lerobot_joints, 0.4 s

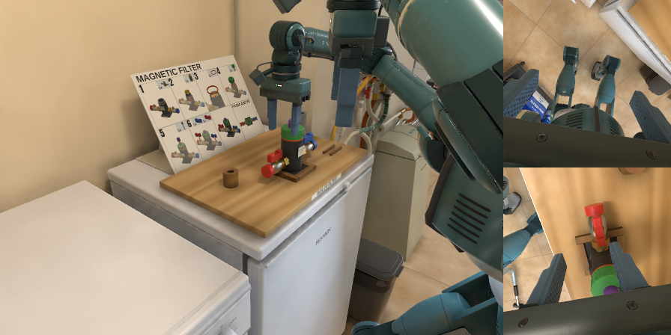R joints 127 47 -104 95 -64 101 -13, 445 -240 174, 0 0 -100, 87 -49 0, 53. L joints 136 22 -84 82 133 -115 73, 345 75 331, 0 0 -100, 0 -100 0, 110. Torso joints 256. Base. Camera 391 572 474, 14 -88 -45, -99 -16 0
{"right_j1.pos": 126.6, "right_j2.pos": 47.2, "right_j3.pos": -104.0, "right_j4.pos": 95.1, "right_j5.pos": -64.3, "right_j6.pos": 101.0, "right_j7.pos": -13.4, "right_grip.pos": 48, "left_j1.pos": 136.0, "left_j2.pos": 21.7, "left_j3.pos": -84.0, "left_j4.pos": 82.4, "left_j5.pos": 133.1, "left_j6.pos": -115.0, "left_j7.pos": 73.3, "left_grip.pos": 100, "t1.pos": 256.4, "forward.pos": 0.0, "left.pos": 0.0, "turn_left.pos": 0.0}

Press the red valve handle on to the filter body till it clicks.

{"right_j1.pos": 134.8, "right_j2.pos": 45.2, "right_j3.pos": -101.0, "right_j4.pos": 97.6, "right_j5.pos": -55.6, "right_j6.pos": 106.6, "right_j7.pos": -6.4, "right_grip.pos": 54, "left_j1.pos": 136.1, "left_j2.pos": 21.6, "left_j3.pos": -83.9, "left_j4.pos": 82.2, "left_j5.pos": 133.1, "left_j6.pos": -115.1, "left_j7.pos": 73.2, "left_grip.pos": 100, "t1.pos": 255.6, "forward.pos": -0.2, "left.pos": 0.0, "turn_left.pos": 0.0}
